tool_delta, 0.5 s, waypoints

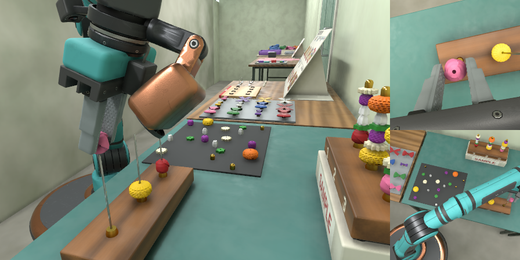R -127 115 324, -36 93 11, 30 0 95, 28. Camera 301, -1 32 95, 100 4 0

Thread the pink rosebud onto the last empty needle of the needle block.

R485500540500500500497
